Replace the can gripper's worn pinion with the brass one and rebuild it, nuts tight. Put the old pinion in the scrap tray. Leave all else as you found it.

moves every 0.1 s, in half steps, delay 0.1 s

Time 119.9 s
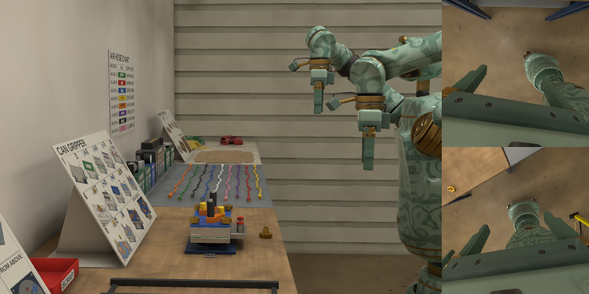C506 R577516626501600501525499597110e614474686 L585542528500600501525499597110e653467507

hold
R503494500 L503494500
R503480500e508480496 L503482500e504486495
R504464498e514464493 L503466500e502470491
R506452500500500503500e515456492 L504454498e504460493
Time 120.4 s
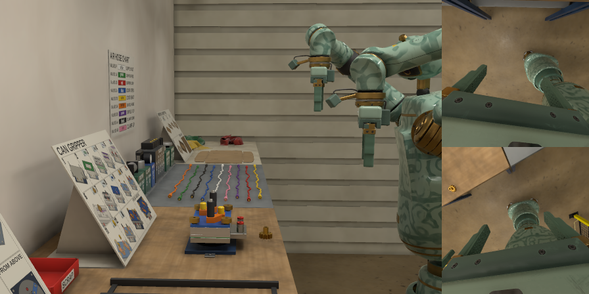C506 R577511626501600501525499597110e616470685 L586537528500600501525499597110e653464506

R504452501e515458492 L503450500500500503500e504460495
R500454500e513458490 L502454501e502460494
R500460500e511458491 L500460500500500500500e496460492
R500460500e512460492 L500460500e495458493
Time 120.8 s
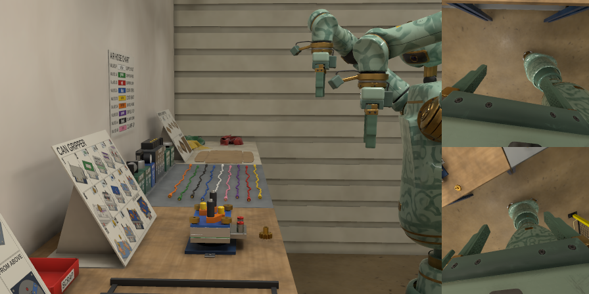C506 R578501626500600501525499597110e619461683 L586527528499600501525499597110e654455505

R500460500e511460491 L500458500e497460495
R499462502e509462492 L500460500e495462493
R499462502500500500500e509462492 L500462500e495460493
R500466500e506464492 L499464502e494462492
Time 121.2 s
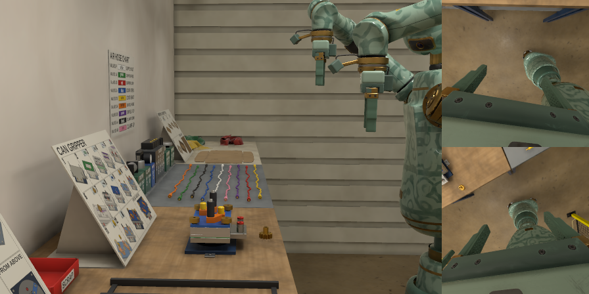C506 R578493626500600501525499597110e621452681 L586519528499600501525499597110e653446504

R499476502e503468497 L499474502500500500500e488466490
hold
R499498502498500499500
L500500500500500500500
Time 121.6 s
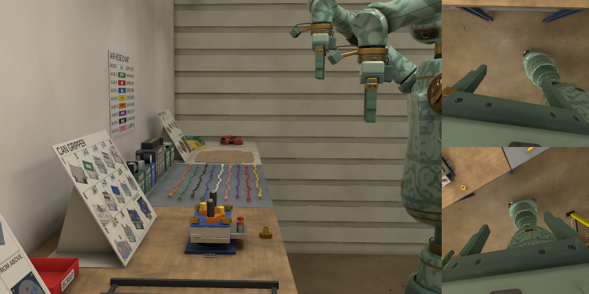C506 R577490626501600501525499597110e622448681 L586516528500600501525499597110e651442502

R500496500500500500500
hold
hold
L500498500 B502503501
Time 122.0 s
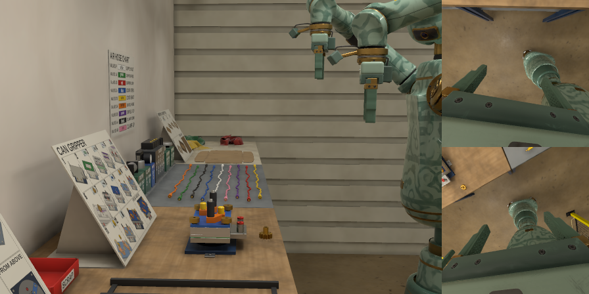C506 R577490626501600501525499597110e622448681 L586516528500600501525499597110e651442502

B505508502
B508513503
B511518505
B514523506
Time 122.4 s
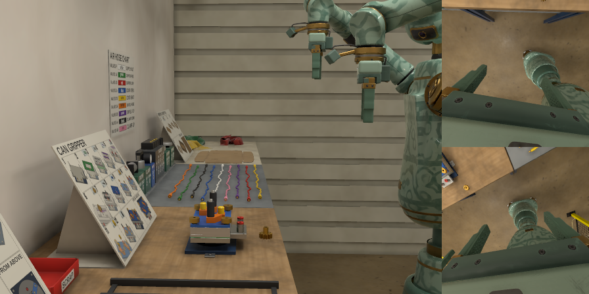C506 R572490621500600500524499597110e616448676 L582515523500600501524499597110e648442498

B517528507
B520532509
B523536510
B525540510
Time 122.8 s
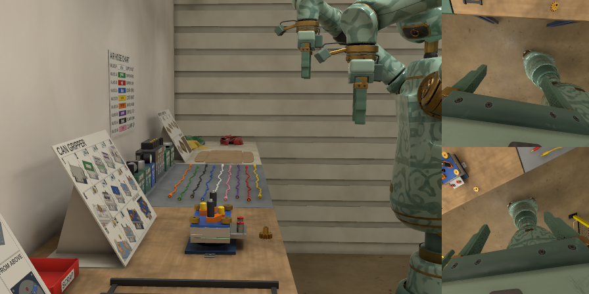C506 R560490607500600500522499598110e603448663 L572515509500600501521499598110e639442486

B527543511
B528545512
B529546512
B530548512
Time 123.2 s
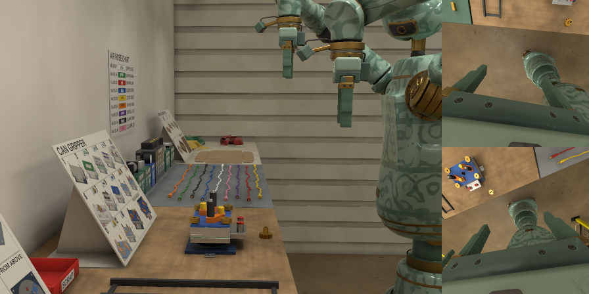C506 R544490587500600501518499598110e584448644 L559515489500600501518499598110e627442468

B530549513
B530549513
B529548512
B529547512
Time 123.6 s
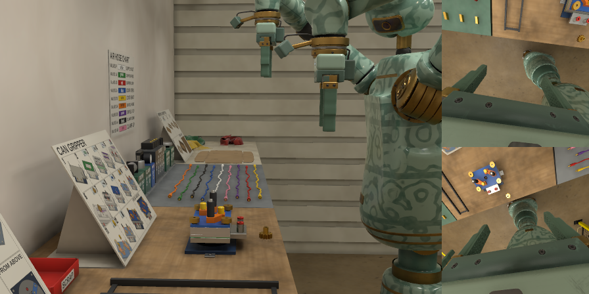C506 R526490564501600501514499599110e565448623 L545516467500600501514499599110e614442449

B528544512
B526542511
B524539510
B522535509
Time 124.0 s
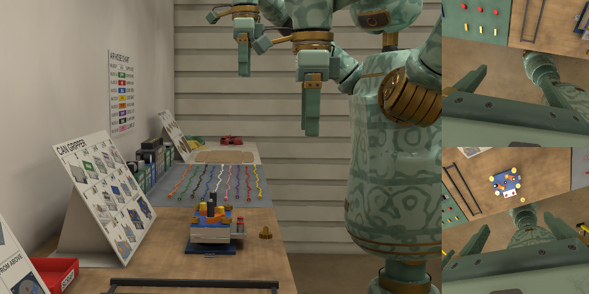C506 R512490543501600501511499599110e549448604 L534516447500600501511499599110e604442432

B520532508
B517528507
B514522506
B511517505
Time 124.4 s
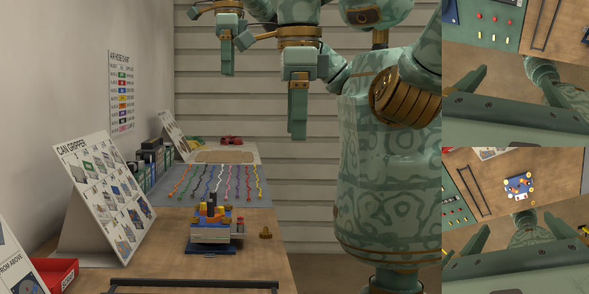C506 R503490529501600501509499600110e538448591 L528516434500600501508499600110e597442420

B508512503
B504507502
hold
hold
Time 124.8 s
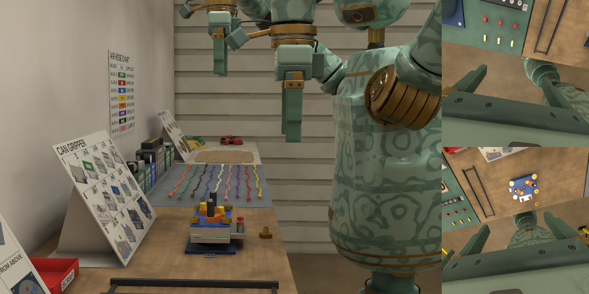C506 R501490525501600501508499600110e535448587 L526516430500600501508499600110e596442417

hold
hold
hold
hold
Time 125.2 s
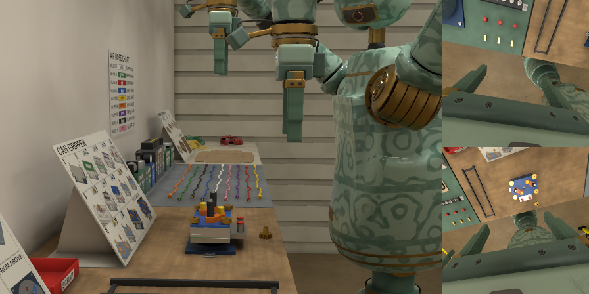C506 R501490526500600501508499600110e536448587 L526516430500600501508499600110e596442417

hold
R494510516500500500460
R484522531500500500460
R472538552499498502460
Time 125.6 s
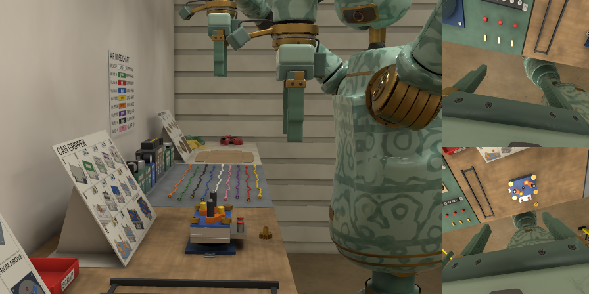C506 R499492529501600501508499600074e535449591 L526515430500600501508499600110e596442417

R464552571499498502460
R464566574500498500463
R468576562
R478590539
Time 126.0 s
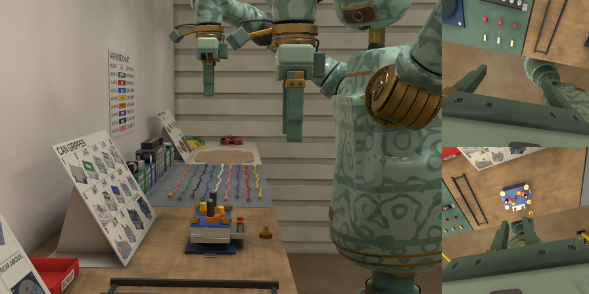C506 R492507544500600500506500600028e531457604 L526515431500600501508499600110e596442417

R489600519
R496606507500498500500
R500606503
R500606500
